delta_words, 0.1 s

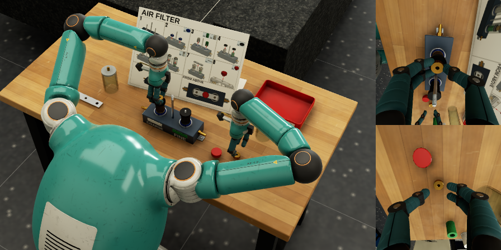R 168 1441 1102, 0 100 0, 50 0 87, 33, tips 0 -26 146, 12 24 147, -12 25 147. L -94 1373 1269, 1 100 -1, 47 0 88, 13, tips 0 15 143, 12 -15 145, -12 -14 145. Base. Camera 2337, 0 77 64, 100 0 0

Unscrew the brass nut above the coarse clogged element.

R right 0 close 1t500499500i500500500m500501500 L left 3 up 1 ccw 30 close 13t500474485i500522490m500519492 B500500500
